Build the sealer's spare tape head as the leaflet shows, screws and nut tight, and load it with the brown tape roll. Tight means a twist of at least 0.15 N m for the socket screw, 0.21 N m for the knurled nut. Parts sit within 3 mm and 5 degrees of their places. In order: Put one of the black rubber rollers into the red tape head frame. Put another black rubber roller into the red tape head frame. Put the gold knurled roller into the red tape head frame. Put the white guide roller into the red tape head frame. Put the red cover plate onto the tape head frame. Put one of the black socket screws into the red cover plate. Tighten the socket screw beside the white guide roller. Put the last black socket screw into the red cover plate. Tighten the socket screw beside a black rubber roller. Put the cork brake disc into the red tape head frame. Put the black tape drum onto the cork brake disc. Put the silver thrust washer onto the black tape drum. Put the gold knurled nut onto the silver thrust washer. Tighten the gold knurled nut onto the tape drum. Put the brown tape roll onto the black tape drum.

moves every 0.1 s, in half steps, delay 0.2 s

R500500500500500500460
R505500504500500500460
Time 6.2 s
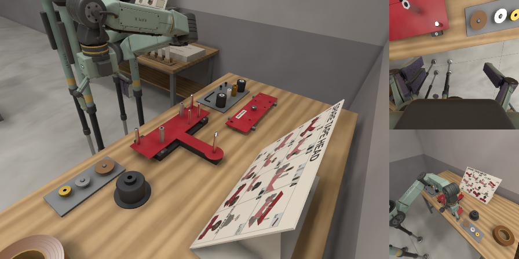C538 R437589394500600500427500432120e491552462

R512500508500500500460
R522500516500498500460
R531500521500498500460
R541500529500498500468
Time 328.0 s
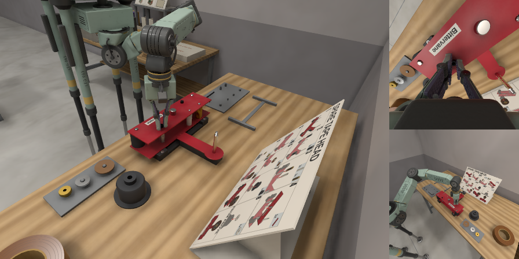C538 R478604392500600499598500520009e493545482

R500500500500572500500
R500500500500576500500
R500500500500576500500
R500500500500578500500
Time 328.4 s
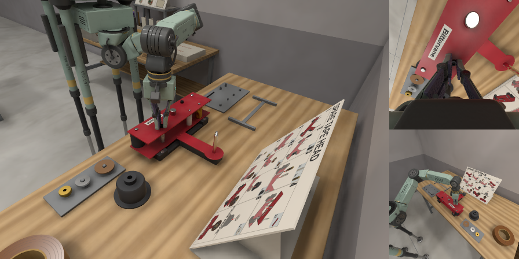C538 R478604392500600499599500488009e495548481

R500500500500580500500
R500500500500580500500
R500500500500578500500
R500500500500578500500
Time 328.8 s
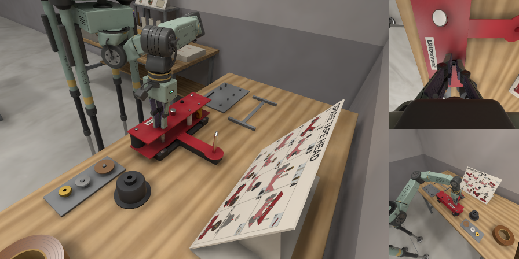C538 R477604392499600499576500435009e498554480

R500500500500580500500
R500500500500578500500
R500500500500578500500
R500500500498578499500
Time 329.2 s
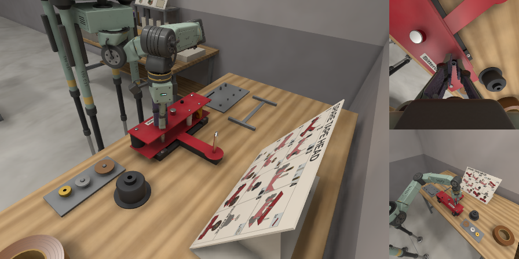C538 R477604392499600500525500403009e499559478

R500500500498578499500
R500500500500578500500
R500500500500578500500
R500500500500580500500
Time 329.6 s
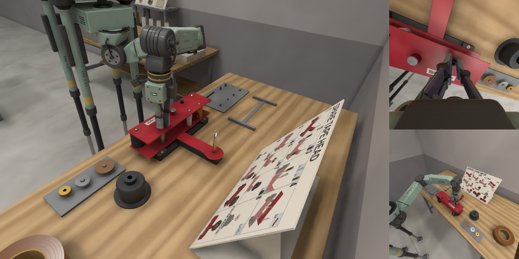C538 R477604392499600500460500408009e501565476

R500500500500578500500
R500500500500578500500
R500500500498580499500
R500500500498562499500
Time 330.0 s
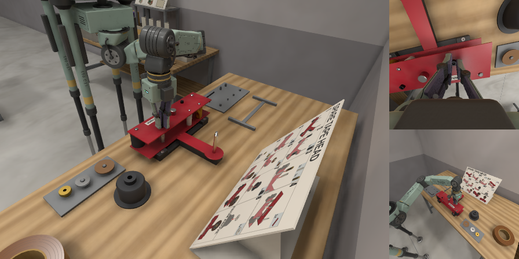C538 R477604392499600500420500440009e501568475

R500500500500530500500
R500500500500508500500
hold
hold
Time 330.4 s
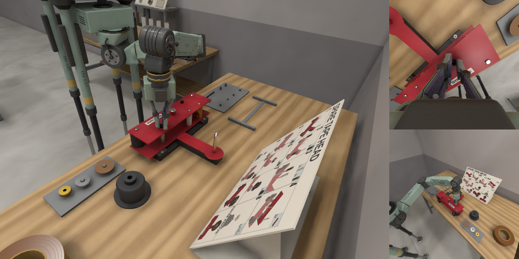C538 R477604392500600500402500479009e501570475

R500500500500500500514
R500500500500500500509
hold
hold
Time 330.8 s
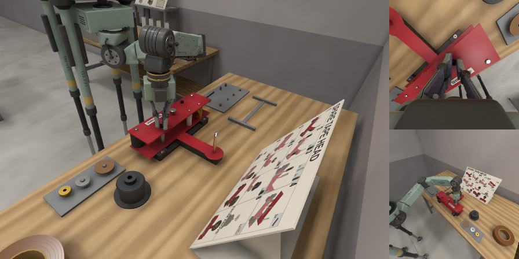C538 R477604392500600500402500479014e501570475

hold
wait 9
R500500500500486500500
R500500500500462500500
R502500501500444500500
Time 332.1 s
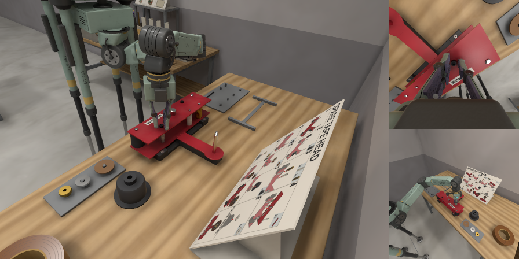C538 R477604392500600500402500478018e501570475

R502500501500438500500
R500500500500440500500
R500500500500438500500
R500500500499438502500
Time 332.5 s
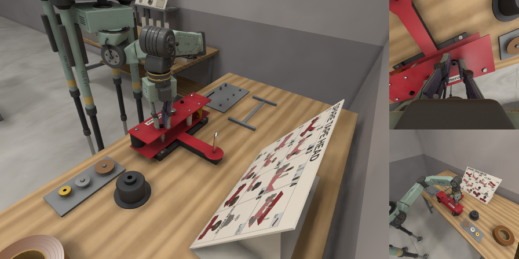C538 R477604392500600500416500446018e501568476

R500500500499440502500
R500500500502440501500
R500500500502440501500
R500500500500438500500
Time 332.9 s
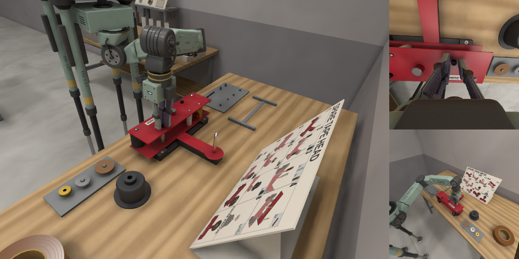C538 R477604392499600500450499414018e501565477

R500500500500438500500
R500500500500438500500
R500500500500438500500
R500498500500440500500
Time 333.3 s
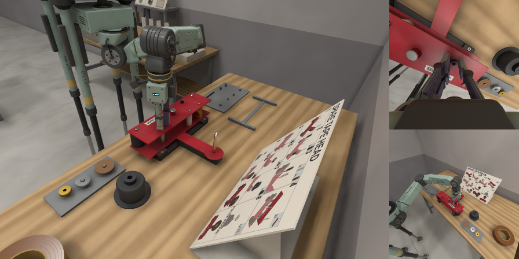C538 R477604392499600500500500400018e500561478

R502498501500440500500
R502500501499440502500
R500500500499440502500
R500500500500438500500
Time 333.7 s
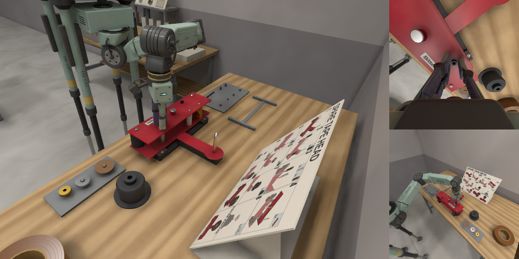C538 R477604392499600500539500408018e499558479

R498500499500438500500
R498500499500438500500
R500500500500440500500
R502500501500438500500
